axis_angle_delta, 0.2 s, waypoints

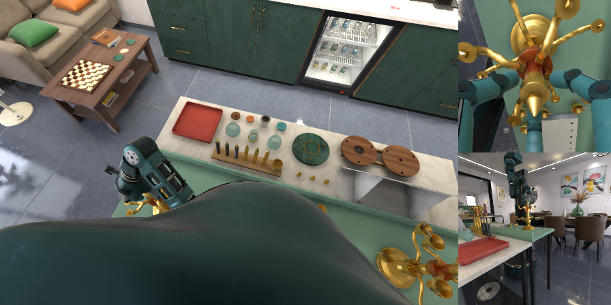R 198 344 1036, 0 0 -100, 80 -61 0, 40, tips 0 -29 152, 24 14 153, -25 14 153. Base. Camera 91 18 1719, 44 13 -89, 28 -96 0

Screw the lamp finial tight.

position: 0.0 0.0 0.0; rotation: -0.22 0.12 -0.97 0.2; gripper: 3.0; thumb: 0.0 0.4 0.1; index: -0.5 -0.3 0.0; middle: 0.5 -0.3 0.0
base: 0.0 0.0 0.0
